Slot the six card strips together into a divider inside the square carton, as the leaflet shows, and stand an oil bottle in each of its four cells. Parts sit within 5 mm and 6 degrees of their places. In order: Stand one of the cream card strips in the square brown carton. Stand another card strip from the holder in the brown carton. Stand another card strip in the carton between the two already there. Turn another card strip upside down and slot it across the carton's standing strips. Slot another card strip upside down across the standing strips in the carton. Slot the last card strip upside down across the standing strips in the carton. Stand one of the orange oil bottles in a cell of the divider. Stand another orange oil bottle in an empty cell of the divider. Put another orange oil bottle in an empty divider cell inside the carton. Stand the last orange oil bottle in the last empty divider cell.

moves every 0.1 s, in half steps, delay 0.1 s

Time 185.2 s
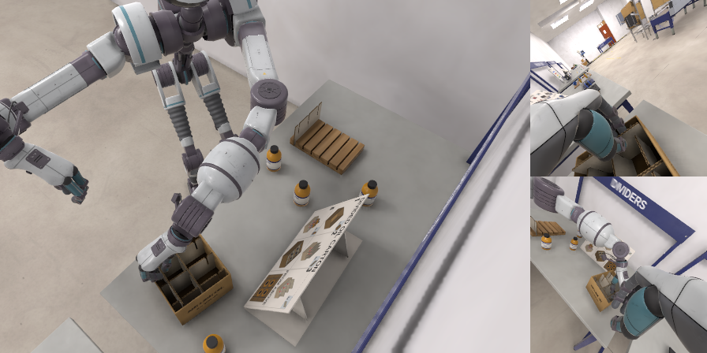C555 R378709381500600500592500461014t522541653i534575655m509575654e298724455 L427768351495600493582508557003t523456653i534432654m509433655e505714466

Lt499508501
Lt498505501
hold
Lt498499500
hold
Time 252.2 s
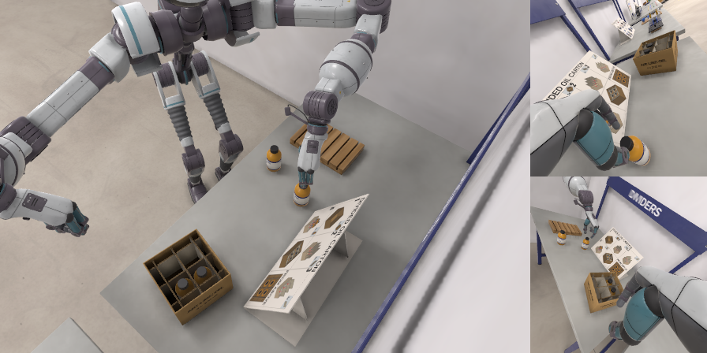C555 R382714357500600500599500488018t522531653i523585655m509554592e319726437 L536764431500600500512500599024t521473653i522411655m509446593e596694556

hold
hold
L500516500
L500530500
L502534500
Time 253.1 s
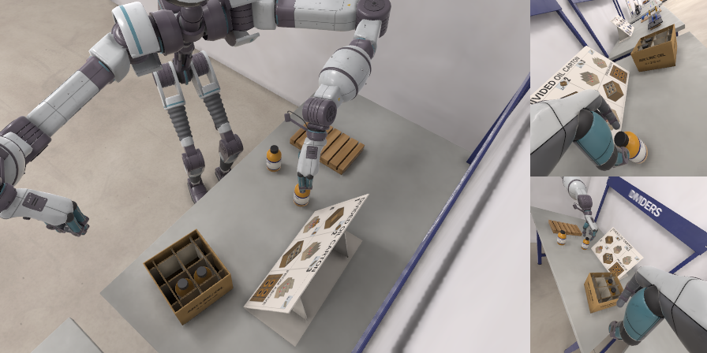C555 R382714357500600500599500488018t522531653i523585655m509554592e319726437 L536772431500600500512500599024t521473653i522411655m509446593e596698555

hold
hold
hold
Lt500496500i501505500
Lt500495500i501507500
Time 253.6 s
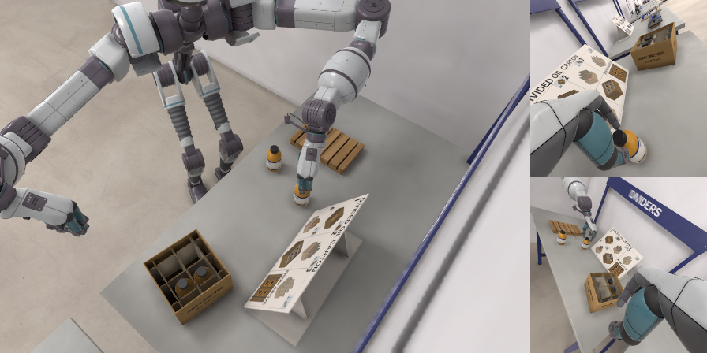C555 R382714357500600500599500488018t522531653i523585655m509554592e319726437 L536774431500600500512500599024t521473653i522411655m509446593e596698555

Lt500495500
Lt500496500i501507500
Lt500496500i501506500
Lt500496500i501506500
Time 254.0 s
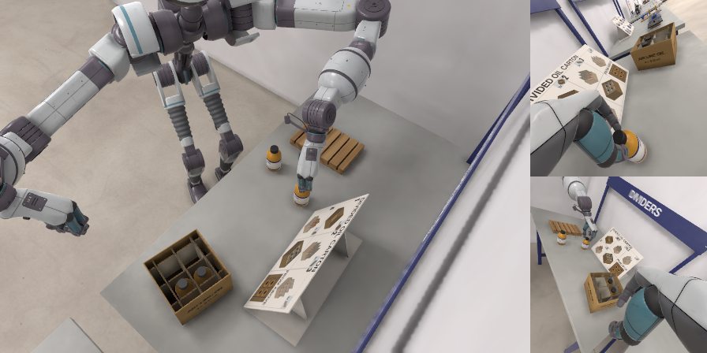C555 R382714357500600500599500488018t522531653i523585655m509554592e319726437 L536773431500600500512500599015t522468653i523419655m509446593e596698555

Lt499500500i500502499
Lt500493498i501509497m500500498
Lt501485496i502517495m500500496
Lt502478494i503521493
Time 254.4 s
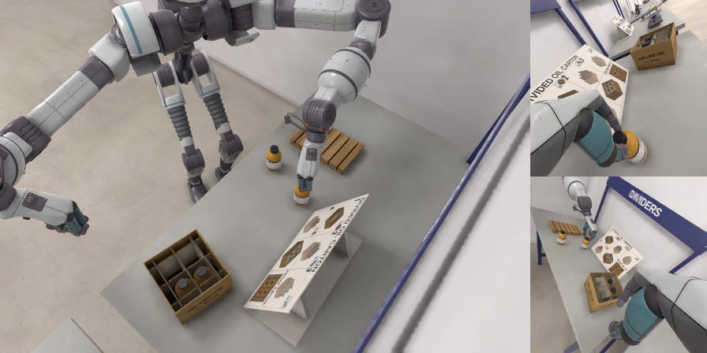C555 R382714357500600500599500488018t522531653i523585655m509554592e319726437 L536774431500600500512500599013t521467653i524421655m509446592e596698555

Lm500500496
Li503521493m500500496
Lm500500496
Lm500500496
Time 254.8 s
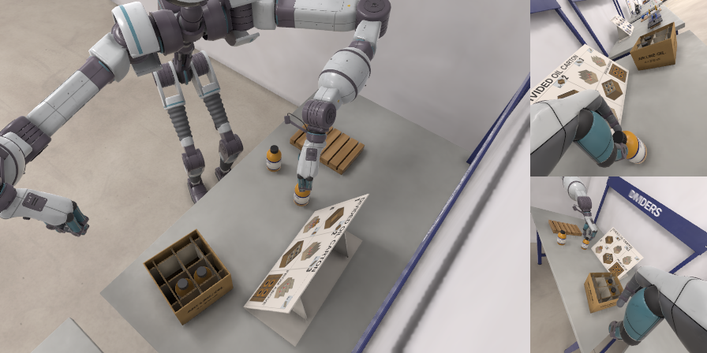C555 R382714357500600500599500488018t522531653i523585655m509554592e319726437 L536774431500600500512500599011t521466653i523422655m509446587e596698555

hold
Lt504479494m500500497
hold
hold
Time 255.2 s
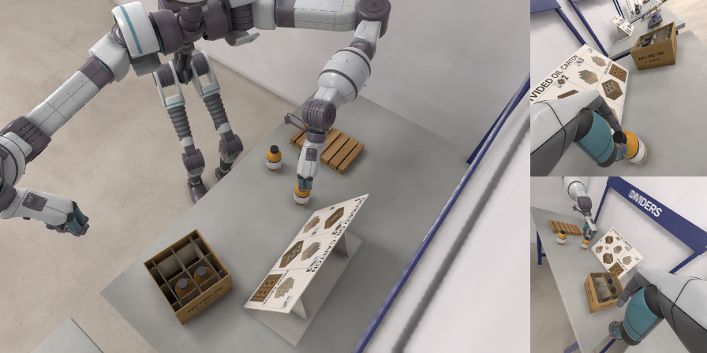C555 R382714357500600500599500488018t522531653i523585655m509554592e319726437 L536774431500600500512500599011t522466653i523422655m509446583e596698555

hold
hold
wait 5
L500478500
L496454499
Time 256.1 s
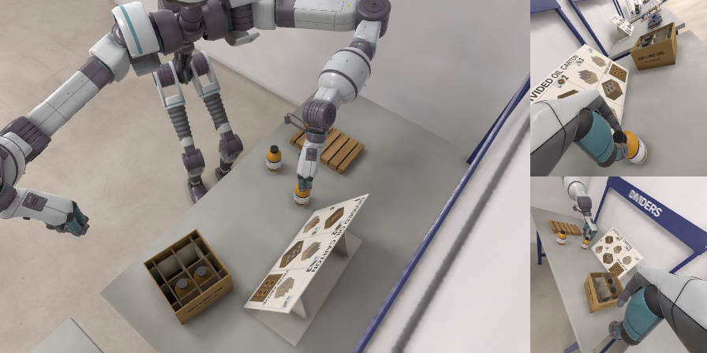C555 R382714357500600500599500488018t522531653i523585655m509554592e319726437 L536772431500600500512500599011t522466653i523422655m509446582e596697555

L480434487
L462426473e485460464
L448420461e479450450
L443416453e474454441
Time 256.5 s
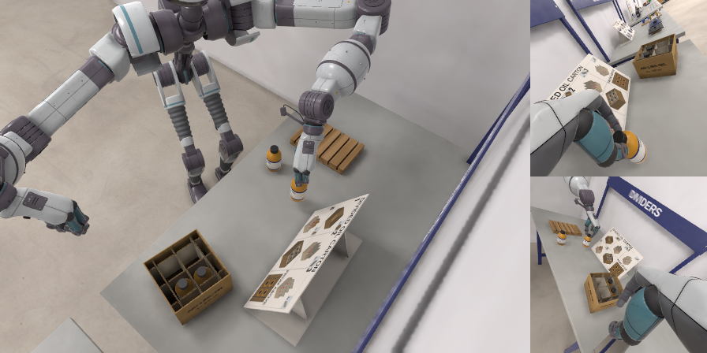C555 R382713357500600500599500488018t522531653i523585655m509554592e319726437 L531760428500600500512500599011t522466653i523422655m509446582e595693552

L439418452e469456436
L435422450e465454434
L428430449e458456427
L426440446e456462427
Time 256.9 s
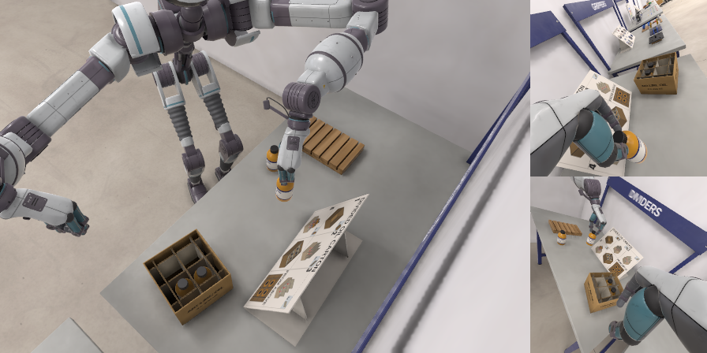C555 R382714357500600500599500488018t522531653i523585655m509554592e319726437 L517743417500600500512500599011t522466653i523422655m509446582e588683539

L421446440e449464422
L417456439e442470417
L415468437e440476419
L412478435e437482420
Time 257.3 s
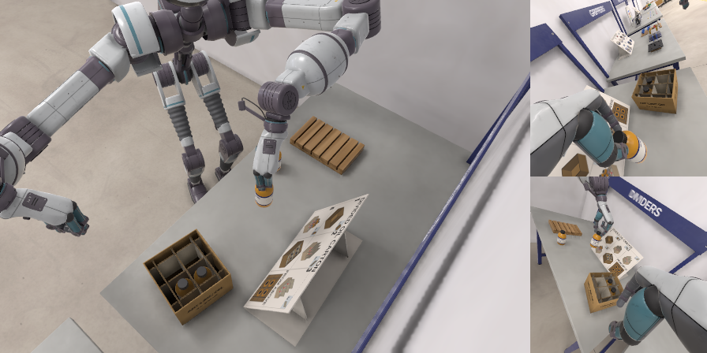C555 R382714357500600500599500488018t522531653i523585655m509554592e319726437 L500732405500600501512499599011t522466653i523422655m509446582e577675522

L410484434e430486419
L410492434e426492419
L410498434e425494425
L410500434e421496428
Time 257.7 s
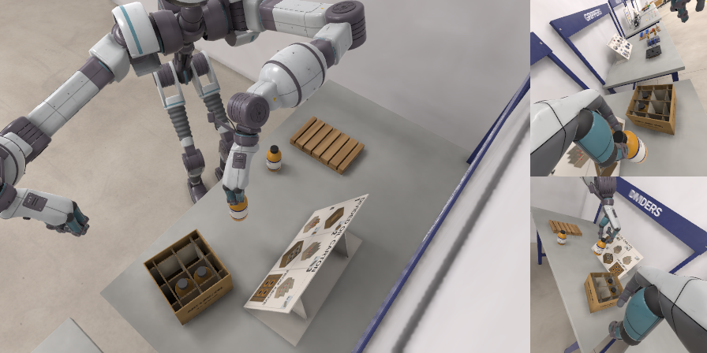C555 R382714357500600500599500488018t522531653i523585655m509554592e319726437 L481730390500600501512499599011t522466653i523422655m509446582e562672504

L410502434e418500431
L412504433e416508433
L412510435e412512435
L412514433e409514440
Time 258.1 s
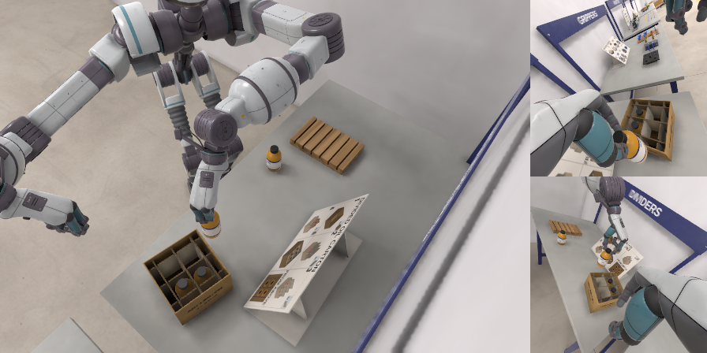C555 R382714357500600500599500488018t522531653i523585655m509554592e319726437 L461730376500600501512499599011t522466653i523422655m509446582e544672489

L412518433e406516444
L412520435e406526448
L417524441e414560447
L428526447e425580452
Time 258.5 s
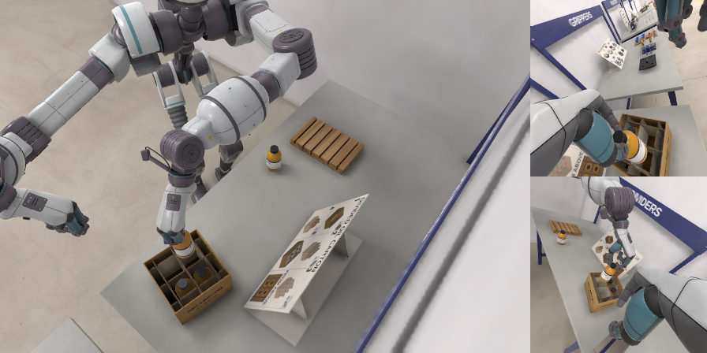C555 R382714357500600500599500488018t522531653i523585655m509554592e319726437 L442734362500600501512499599011t522466653i523422655m509446582e523676477

L455534464e449568467
L479532481e476536485
L497520492e495514497
L500506500e502506500
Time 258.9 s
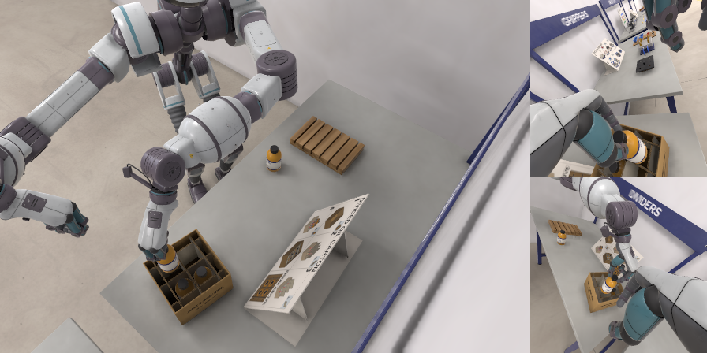C555 R382714357500600501599500488018t522531653i523585655m509554592e319726437 L433741355500600501512499599011t523466653i523422655m509446582e511689469

Le502500500
hold
hold
hold
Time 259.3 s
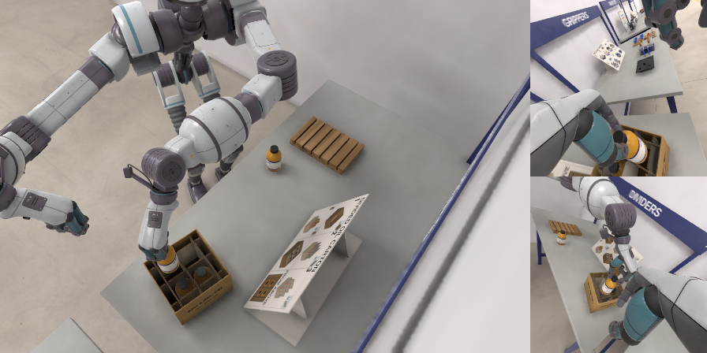C555 R382714357500600500599500488018t522531653i523585655m509554592e319726437 L433741355500600500512500599011t523466653i523422655m509446582e511690469

hold
hold
hold
L502506498
L501514494502502498500
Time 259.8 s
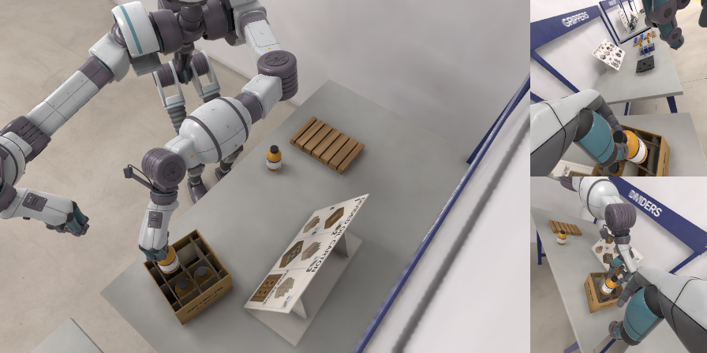C555 R382714357500600500599500488018t522531653i523585655m509554592e319726437 L433741355500600500512500599011t523466653i523422655m509446582e511690469

L499518494
L498518498500500498500
L502518500
L502520502
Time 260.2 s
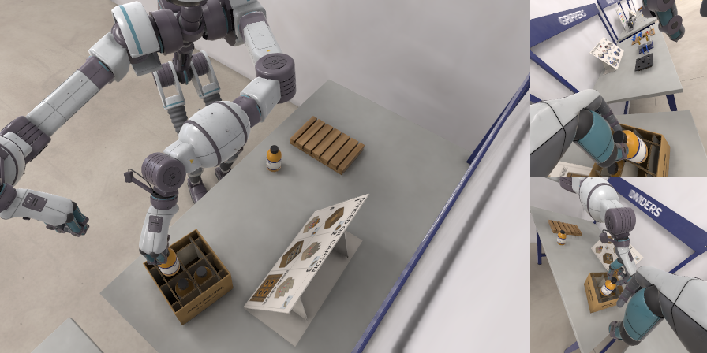C555 R382714357500600500599500488018t522531653i523585655m509554592e319726437 L433745354501600500513499599011t523466653i523422655m509446582e510692469

L500532500
L500546500
L500554500e505550495
L500556500e506550497
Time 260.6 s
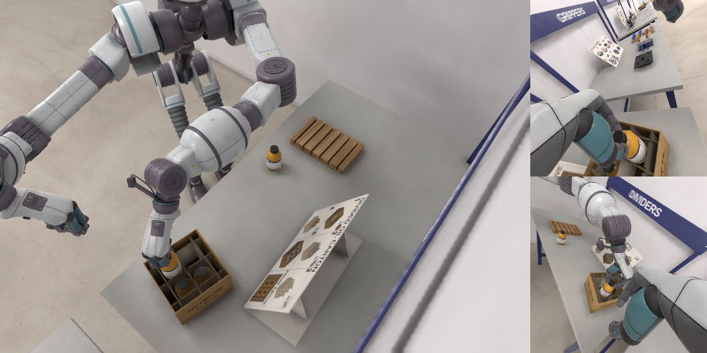C555 R382714357500600500599500488018t522531653i523585655m509554592e319726437 L434752354502600500513500599011t523466653i523422655m509446582e511696468

L500556500e502538498
L500550500e500528498
L498548502e500524500
L498540500
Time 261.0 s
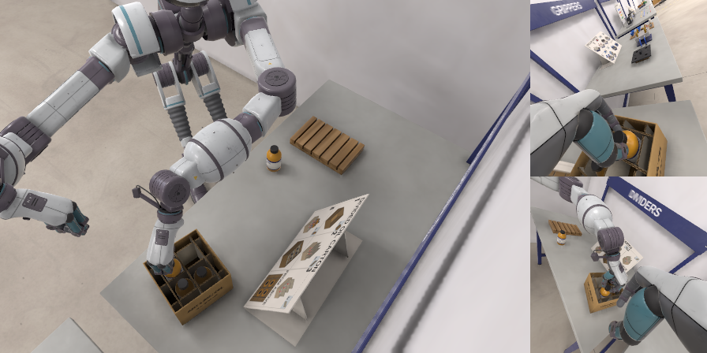C555 R382714357500600500599500488018t522531653i523585655m509554592e319726437 L434764354501600500513499599011t523466653i523422655m509446582e511705468

L500524498
L500520502e502526500
L500512502e502530500
L500512500e500528500
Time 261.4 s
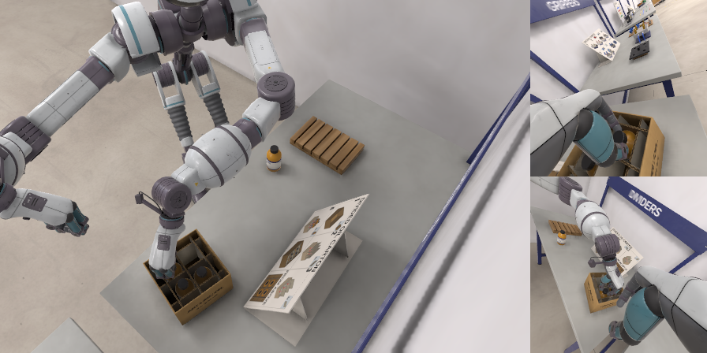C555 R382714357500600500599500488018t522531653i523585655m509554592e319726437 L434770354502600500513500599011t523466653i523422655m509446582e511710468

L500506500
hold
hold
L500498500
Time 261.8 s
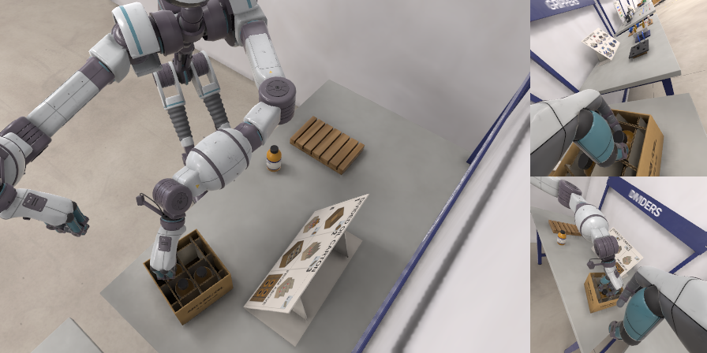C555 R382714357500600500599500488018t522531653i523585655m509554592e319726437 L434772354501600500513500599011t523466653i523422655m509446582e512713468

Lt502484496i503516495
L500500500t501495499i501505499
Lt500501500i500499500
hold
Lt500501500
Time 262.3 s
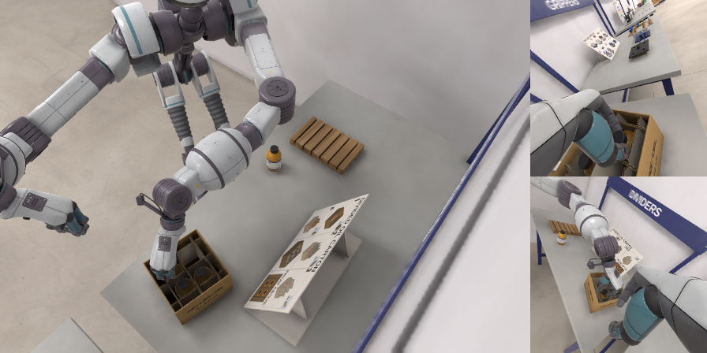C555 R382714357500600500599500488018t522531653i523585655m509554592e319726437 L434772354501600500513500599014t523468653i524421655m509446582e511714468

Li500499500
Lt500503500i499498500
Li499497500
hold
Lt499500500i500497500m500500503
Lt500499500
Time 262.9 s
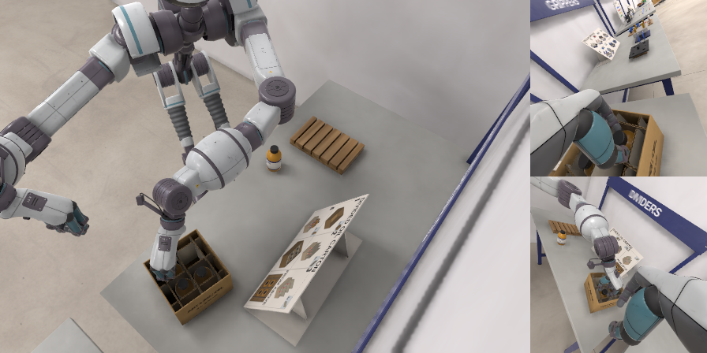C555 R382714357500600500599500488018t522531653i523585655m509554592e319726437 L434772354501600500513500599018t522471653i523418655m509446582e511713468

hold
L500498500i500497500
L500490498i499497500
L500480498t500499500
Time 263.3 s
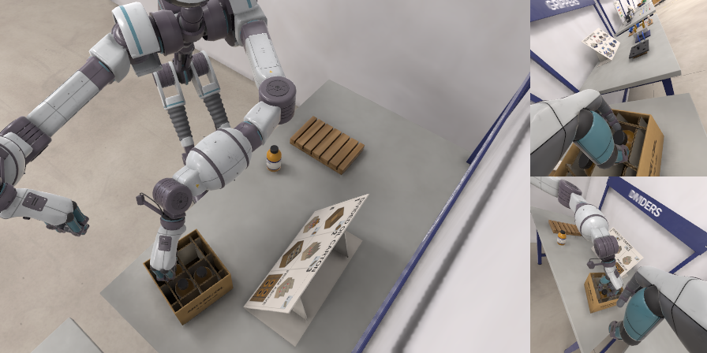C555 R382714357500600500599500488018t522531653i523585655m509554592e319726437 L434772354502600500513500599018t522470653i523416655m509446585e512713468

L500472500
L500472500i500501500m500500503
L500482500t499500500
Lt499500500
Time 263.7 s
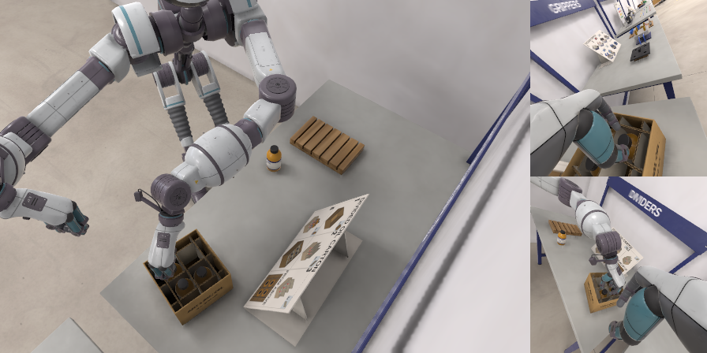C555 R382714357500600500599500488018t522531653i523585655m509554592e319726437 L434766354502600500513500599018t522469653i522415655m509446586e512711468

Lm500500503
hold
L500498500t500502500i500498500m500500503
L500482500t500504500i500496500m500500503
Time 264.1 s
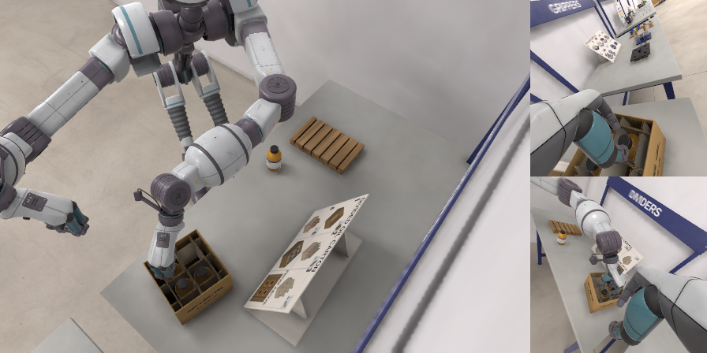C555 R382714357500600500599500488018t522531653i523585655m509554592e319726437 L434766354502600500513500599018t522469653i523415655m509446590e512711468

L500466502
L503450506m500499502e506470503
L510444513500502500500e519466507
L528462541500506500500e557476520
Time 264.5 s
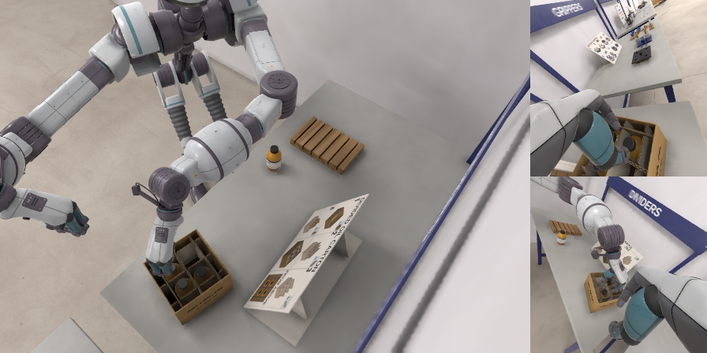C555 R382714357500600500599500488018t522531653i523585655m509554592e319726437 L434758355502600500513500599024t521473653i523411655m509446592e512708468

L548492572500510502500e598496535
L562502586500510502500e611504543
L565504590502512502500e608504550
L561502591504512499500e600500555
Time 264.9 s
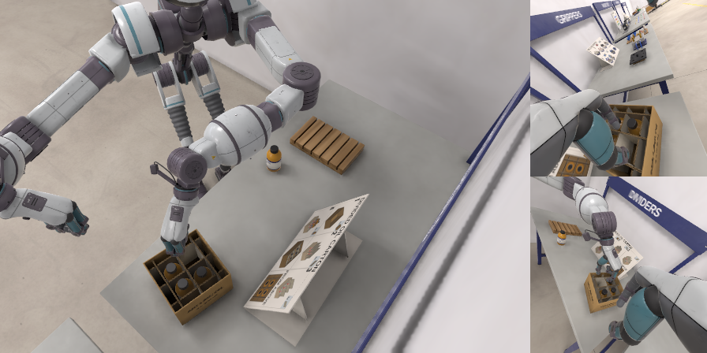C555 R382714357500600500599500488018t522531653i523585655m509554592e319726437 L444756370501600499519501598024t522473653i523411655m509445593e530705474

L559502589504512499500e595502558
L557506589504512501500e587508557
L561506589502512502500e588508565
L563504588502512500500e584502569
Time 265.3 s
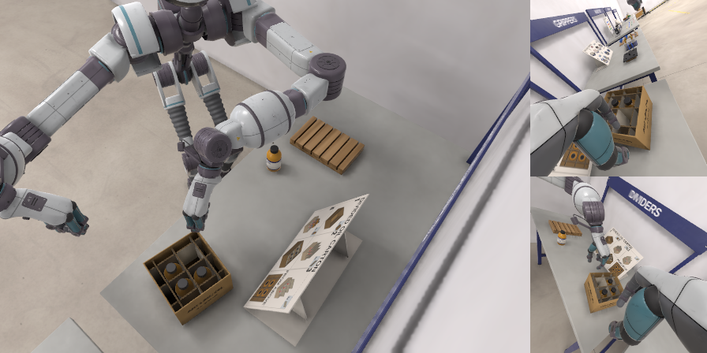C555 R381714357501600500599500488018t522531653i523585655m509554592e319726437 L458757391501600499529501596024t522473653i523411655m509445593e555706490

L561504591504512499500
L559506591504512501500
L561504589502512502500e571504579
L561506589502512500500
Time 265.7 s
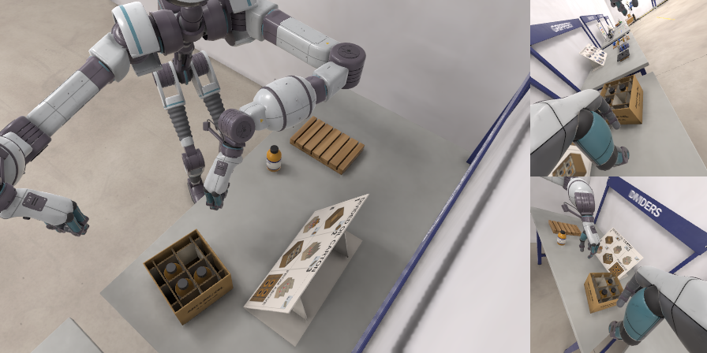C555 R382714357500600500599500488018t522531653i523585655m509554592e319726437 L471757410501600499537501593024t522473653i523411655m509445593e572707506

L561504589504512499500
L561506591504512501500
L561504589502512502500e557504595
L561504589502512500500e552502596
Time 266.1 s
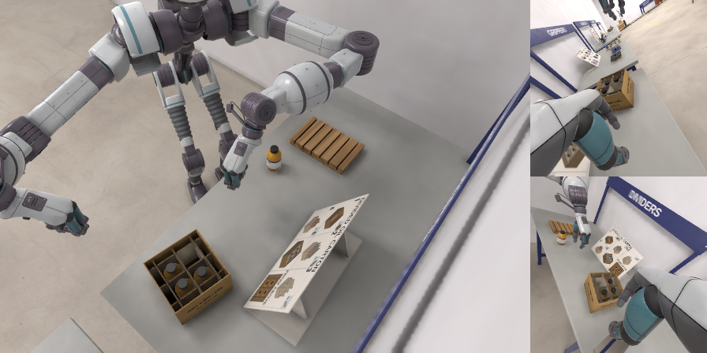C555 R382714357501600500599500488018t522531653i523585655m509554592e319726437 L482758427500600499544501590024t522473653i523411655m509445593e582709520

L559504589504512499500e550502602
L559504589502512502500e545502609
L561504589502512502500e540502612
L561506591504512499500e534504612
